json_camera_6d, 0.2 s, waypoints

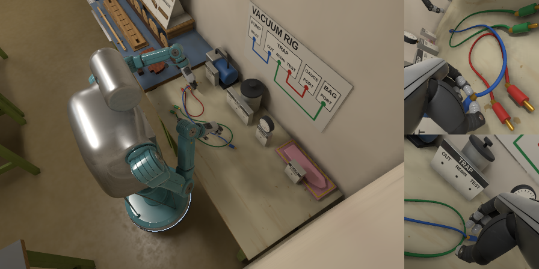R 45 5 1235, 13 46 88, 86 -49 13, 34, tips 15 23 124, 21 71 125, 4 71 125. L -52 -280 1478, 22 39 89, -51 -73 45, 5, tips 18 -32 107, 18 -59 108, 6 -44 67. Base. Camera 1179, -6 -49 -87
{"right": {"position": [0.045, 0.005, 1.235], "rotation": [-0.494, -0.740, 0.457, 0.860, -0.492, 0.135], "gripper": 0.034, "thumb": [0.015, 0.023, 0.124], "index": [0.021, 0.071, 0.125], "middle": [0.004, 0.071, 0.125]}, "left": {"position": [-0.052, -0.280, 1.478], "rotation": [-0.832, 0.553, -0.038, -0.508, -0.734, 0.451], "gripper": 0.005, "thumb": [0.018, -0.032, 0.107], "index": [0.018, -0.059, 0.108], "middle": [0.006, -0.044, 0.067]}, "base": [0.000, 0.000, 0.000]}

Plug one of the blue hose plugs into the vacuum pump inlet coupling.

{"right": {"position": [0.045, 0.005, 1.235], "rotation": [-0.494, -0.740, 0.457, 0.860, -0.492, 0.135], "gripper": 0.034, "thumb": [0.015, 0.022, 0.124], "index": [0.021, 0.071, 0.125], "middle": [0.004, 0.071, 0.126]}, "left": {"position": [-0.048, -0.283, 1.480], "rotation": [-0.832, 0.553, -0.038, -0.508, -0.734, 0.452], "gripper": 0.002, "thumb": [0.017, -0.034, 0.106], "index": [0.019, -0.056, 0.106], "middle": [0.006, -0.044, 0.067]}, "base": [0.000, 0.000, 0.000]}
